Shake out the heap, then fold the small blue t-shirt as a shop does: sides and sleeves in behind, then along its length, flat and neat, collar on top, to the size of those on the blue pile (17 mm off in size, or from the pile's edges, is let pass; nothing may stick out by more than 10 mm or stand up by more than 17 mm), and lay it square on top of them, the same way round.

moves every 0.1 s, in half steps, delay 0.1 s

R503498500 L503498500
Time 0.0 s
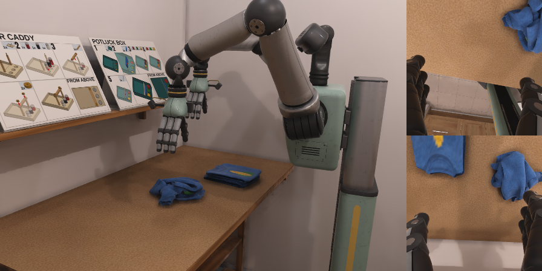C513 R497564634500600500466500406126t500425645i523574647m500574647r477574647e563491670 L480573538500600500534500594126t500576645i523426647m500426647r477426647e538479489

hold
L501496499501498501500
L500494494501496501500
L498492487503492503500
L497490480506490503500
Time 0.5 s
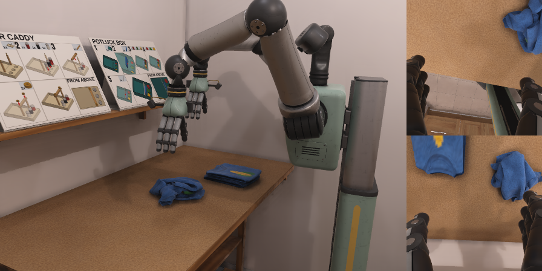C513 R497564634500600500466500406126t500425645i523574647m500574647r477574647e563491669 L480573537499600501532499595126t500576645i523426647m500426647r477426647e539479488

L495488476509488503500
L493488472510484504500e516510468
L492488468511480505500e523512464
L495488465514480505500e523516458
L495488462514478505500
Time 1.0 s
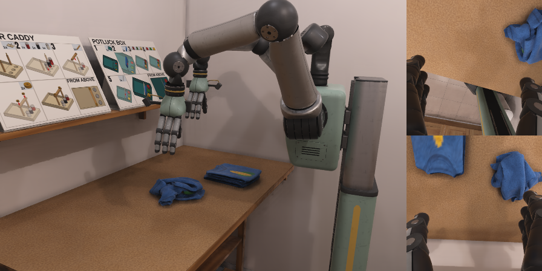C513 R497564634500600500466500406126t500425645i523574647m500574647r477574647e563491669 L478570530495599509519492598126t500576645i523426647m500426647r477426647e544482479

L493490461516476504500
R503500503 L495496462519476504500
L496500463520476502500e525542444
L498502468524474501500e525546447
L499506472525474499500e524554445
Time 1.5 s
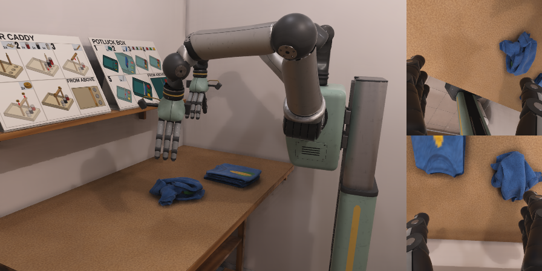C513 R497564634500600500466500406126t500425645i523574647m500574647r477574647e563491670 L475569519488596526496473596126t500576645i523426647m500426647r477426647e551491463

L499512477527476498500e517562447
L498518487528478496500
L499522499530480495500
L498526511531482493500
L497526524529484492500e489586465
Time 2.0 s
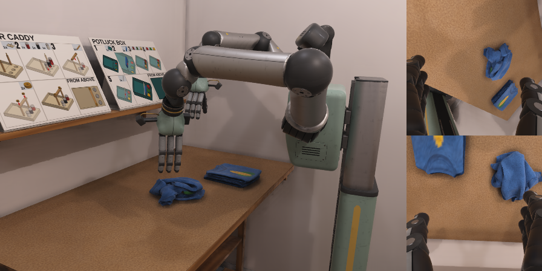C513 R497564634500600500466500406126t500425645i523574647m500574647r477574647e563491670 L474573515483587546476451584126t500576645i523426647m500426647r477426647e556510448

L497528538529486489500e478594471
L499526551531490488500e471592481
L499524565529494486500e464588488
L501522578526498486500e452586502
L504520586525500482500e441584513
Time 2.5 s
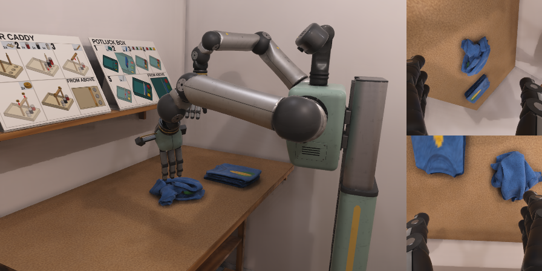C513 R497564634500600500466500406126t500425645i523574647m500574647r477574647e563491670 L472581529487571569460432562126t500576645i523426647m500426647r477426647e551534441

L507520592521500478500
L509520593516500477500e434562529
L514524596510502471500e431552539
L519524591503502470500e428534545
L521526594498502468500e421528555
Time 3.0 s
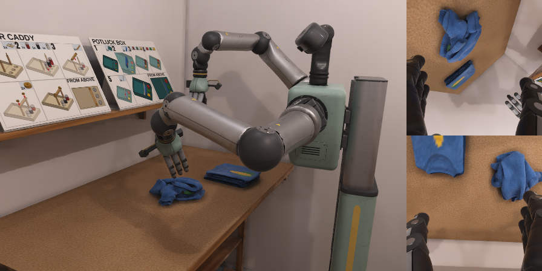C513 R497565634500600500466500406126t500425645i523574647m500574647r477574647e563491670 L474587553502561579445434552126t500576645i523426647m500426647r477426647e534552447

L524530588492500468500e425512556
L527532577485500469500e431498559
L528530570479500472500e431490564
L526530563475498477500e436478566
L524530553472498480500e443470567
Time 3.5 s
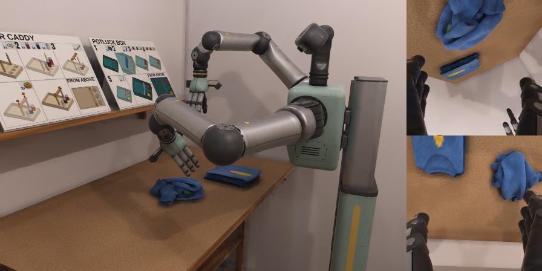C513 R497564634500600500466500406126t500425645i523574647m500574647r477574647e563491670 L480595574519566573431457558126t500576645i523426647m500426647r477426647e515554463

L520526543470496485500e448460564
L517526532466494490500e454452564
L509524520464492494500e462448563
L503520511465490497500e469444562
L497518503465488500500e476442560
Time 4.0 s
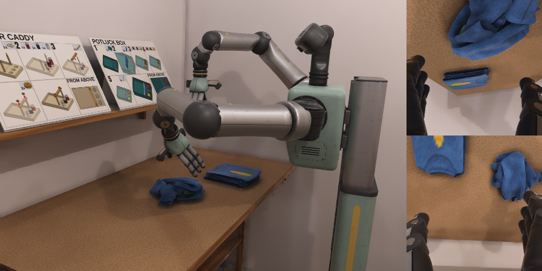C513 R497564634500600500466500406126t500425645i523574647m500574647r477574647e563491670 L485604584527582550423487562126t500576645i523426647m500426647r477426647e502543480

L489514495466488504500e483440556
L484510488468486505500e489440553
L481504482468484508500e495442550
L477500478471484511500e499446545
L477496475473486511500e503450541
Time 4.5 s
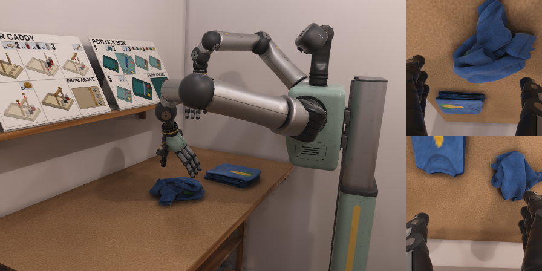C513 R497564634500600500466500406126t500425645i523574647m500574647r477574647e563491670 L480608580518595525415502553126t500576645i523426647m500426647r477426647e498527494

L475492474476486511500e505452538
L475490474478484512500e507456534
L477488475481486512500e507462531
L479488478485488510500e508468527
L481486479486490509500e506474522
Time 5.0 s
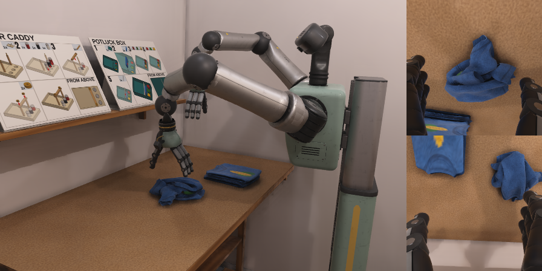C513 R497564634500600500466500406126t500425645i523574647m500574647r477574647e563491670 L472606573506600507408503540126t500576645i523426647m500426647r477426647e500514502

L484488482489492509500e506478520
L490492488492494506500e505484515
L496492493496496504500e502490513
L498494496
hold
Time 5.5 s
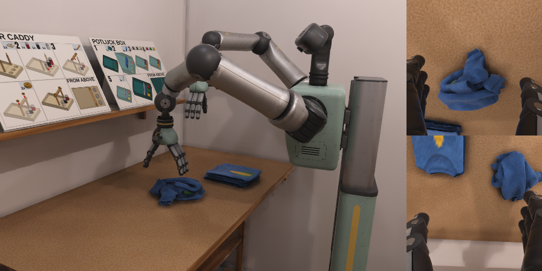C513 R497564634500600500466500406126t500425645i523574647m500574647r477574647e563491670 L469604569500600500406500534126t500576645i523426647m500426647r477426647e502509506

hold
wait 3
L504498501
L506496503
hold
L503498500
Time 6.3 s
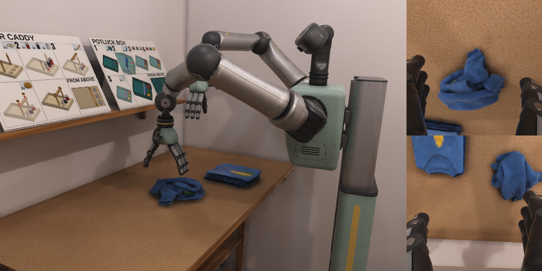C513 R497564634500600500466500406126t500425645i523574647m500574647r477574647e563491670 L469603569500600500406500534126t500576645i523426647m500426647r477426647e502508506

hold
L503500500t500498500i500502500m500502500r500502500
L501508501t500498501i500501501m500501501r500501501
L501518501t500491504i500505502m500505502r500505502
L501528501t500498500i500502500m500502500r500502500
L500536503t500496499i500505499m500505499r500505499
L499542504t500495498i500506499m500506499r500506499
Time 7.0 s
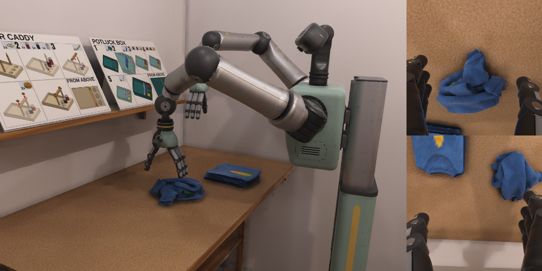C513 R497564634500600500466500406126t500425645i523574647m500574647r477574647e563491670 L469607569500600500406500534123t500571647i523430648m500430648r477430648e501510506

L502542504t500492498i500508499m500508499r500508499
L502542504t500491499i500510499m500510499r500510499
L502542504t500492500i500510500m500510500r500510500
L500540503t500493500i500511500m500511500r500511500
L500540503t500494500i500505500m500505500r500505500
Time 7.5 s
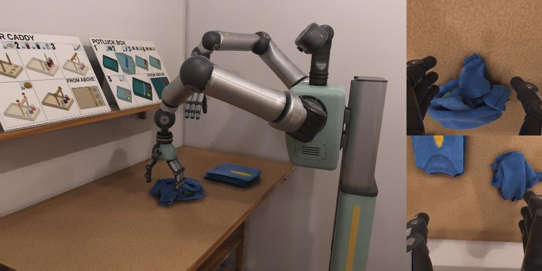C513 R497564634500600500466500406126t500425645i523574647m500574647r477574647e563491670 L468619570500600500406500534100t500561645i523443646m500443646r477443646e497517508

L502538504t500493500i500505500m500505500r500505500
L503534503t500493500i500505500m500505500r500505500
L503528503t500492500i500505500m500505500r500505500
L503520503t500491500i500505500m500505500r500505500
L501510501i500505500m500505500r500505500
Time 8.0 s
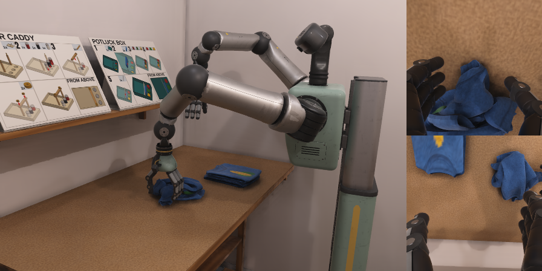C513 R497564634500600500466500406126t500425645i523574647m500574647r477574647e563491670 L468629571500600500406500534084t500553645i523451647m500451647r477451647e495523510

Lt500497500
Lt500504499i500501500m500501500r500501500
Lt500501499i500502500m500502500r500502500
Lt500497500i500501500m500501500r500501500
Lt500488500i500507500m500507500r500507500
L503502500t500498500i500501500m500501500r500501500
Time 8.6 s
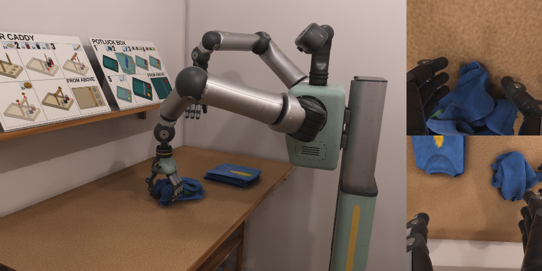C513 R497564634500600500466500406126t500425645i523574647m500574647r477574647e563491670 L468631571500600500406500534072t500547645i523457647m500457647r477457647e495524511

L504506501t500499500
L504510501t500503500
L501510501
L500510500t500501500i500499500m500499500r500499500
L500508500
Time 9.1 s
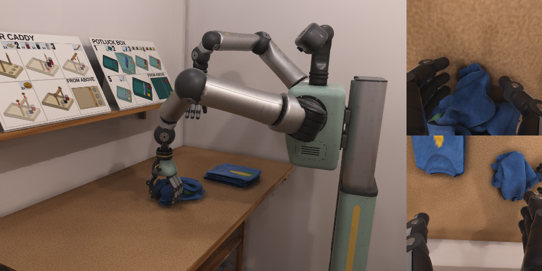C513 R497564634500600500466500406126t500425645i523574647m500574647r477574647e563491670 L468634571500600500406500534069t500544645i523458647m500458647r477458647e494525511

L501510501
L503510500
L503510500
L501508501e494522503
L501510501e494524503
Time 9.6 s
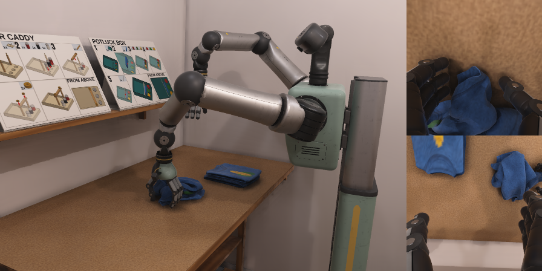C513 R497564634500600500466500406126t500425645i523574647m500574647r477574647e563491670 L468637571500600500406500534069t500544645i523457647m500457647r477457647e494527511

L503510500e496518502
L503498500e499502504
hold
hold
hold
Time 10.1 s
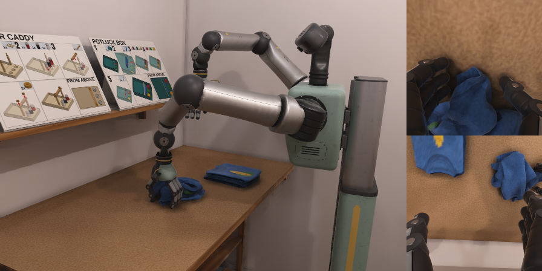C513 R497564634500600500466500406126t500425645i523574647m500574647r477574647e563491670 L468637571500600500406500534069t500544645i523457646m500457646r477457647e493529511

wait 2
Lt500499500i500501500m500501500r500501500
Lt500496500i500504500m500504500r500504500
L503496500t500495500i500505500m500505500r500505500
L503496500499498501500t500495500i500505500m500505500r500505500
Lt500495500i500505500m500505500r500505500
L503498500500500500500t500499500i500501500m500501500r500501500
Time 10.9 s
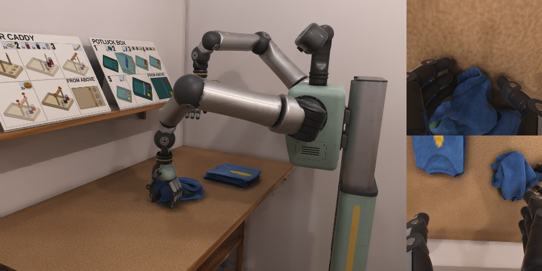C513 R497564634500600500466500406126t500425645i523574647m500574647r477574647e563491670 L468637571500600500406500534061t500541645i523461646m500461647r477462647e493529511

Lt500492499i500504500m500504500r500504500
Lt500499500i500501500m500501500r500501500
Lt500496500i500502500m500502500r500503500
Lt500489498i500507499m500507499r500507499
Lt500497500i500503500m500503500r500503500
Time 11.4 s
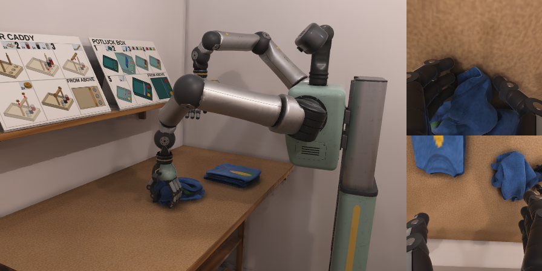C513 R497564634500600500466500406126t500425645i523574647m500574647r477574647e563491670 L468637571500600500406500534053t500535645i523465647m500465647r477466647e493529511

Lt500496500i500505500m500505500r500505500
Lt500497501i500504501m500504501r500504501
L501498501i500506500m500506500r500506500
Lt500496500r500505500
Lt500495500i500505500m500505500r500505500
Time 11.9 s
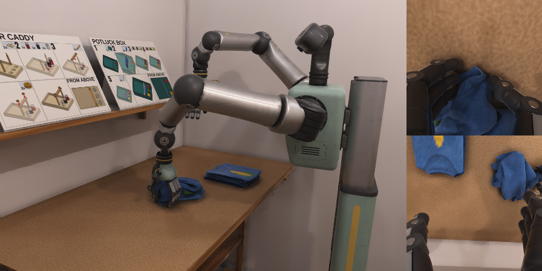C513 R497564634500600500466500406126t500425645i523574647m500574647r477574647e563491670 L468637571500600500406500534039t500529645i523472647m500472647r477472647e493529511

Lt500495500i500506500m500505500r500505500
Lt500495500m500505500r500505500
Lt500494500i500506500m500506500r500506500
Lt500492500i500505500m500508500r500505500
L501496499t500495500i500505500m500505500r500505500
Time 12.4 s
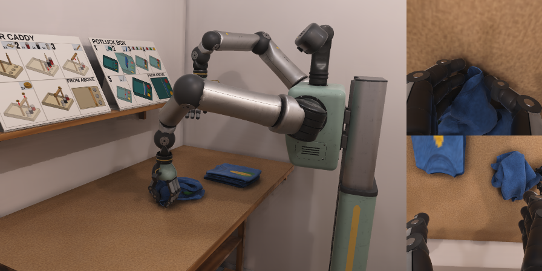C513 R497564634500600500466500406126t500425645i523574647m500574647r477574647e563491670 L468637571500600500406500534024t500522645i523480647m500480647r477480647e493529511

Lt500495500i500505500m500505500r500505500
L503498500t500495500i500505500m500505500r500505500
Lt500495500i500505500m500505500r500506500
Lt500495500i500505500m500505500r500506500
Lt500495500i500505500m500505500r500506500
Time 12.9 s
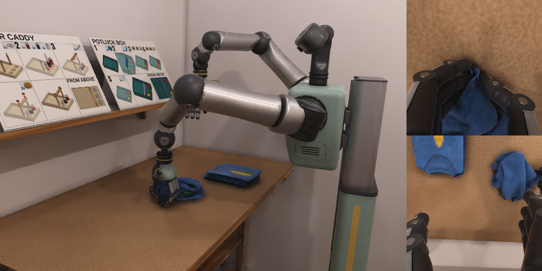C513 R497564634500600500466500406126t500425645i523574647m500574647r477574647e563491670 L468637571500600500406500534009t500515645i523487647m500488647r477487647e493529511

Lt500495500i500505500m500505500r500506500
Lt500494500i500505500m500506500r500506500
Lt500494500i500505500m500506500r500506500
Lt500493499i500505500m500507499r500507499
Lt500498499i500506500m500503499
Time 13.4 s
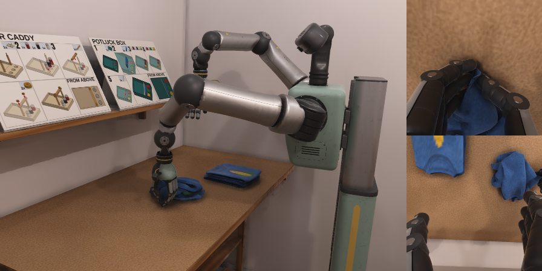C513 R497564634500600500466500406126t500425645i523574647m500574647r477574647e563491670 L468637571500600500406500534002t500511646i523494647m500491648r477494648e493529511

Lt500492497i500503499m500507497r500504498
Lt500480490i500508496m500514494r500510495
Lt500470482i500513492m500520491r500515492
Lt500467478i500514492m500523489r500517491
hold
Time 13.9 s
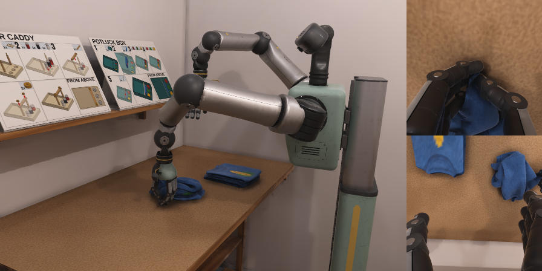C513 R497564634500600500466500406126t500425645i523574647m500574647r477574647e563491670 L468637571500600500406500534000t500506645i523506642m500489649r477501645e493529511

Lt500471480i500504498r500512493
hold
Lt500473482i500499501
Lt500474482
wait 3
L504488498
L504474498t500476483
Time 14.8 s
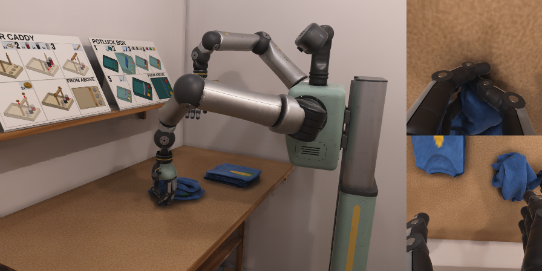C513 R497564634500600500466500406126t500425645i523574647m500574647r477574647e563491670 L468637571500600500406500534000t500501642i523511639m500487650r477504643e493529511

L503458497
L503448497t500482487
L504446498i500501500
L504446498r500505498
L504448498
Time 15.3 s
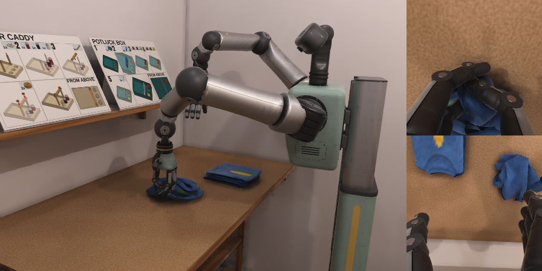C513 R497564634500600500466500406126t500425645i523574647m500574647r477574647e563491670 L468626571500600500406500534000t500495639i523511639m500486650r477509641e495523508

L506446497t500482488m500529487
L504446498i500501499m500530486r500505497
L501448499t500480487i500502499m500531486r500505497e511472502
L501450499m500532486
L503452497t500480485
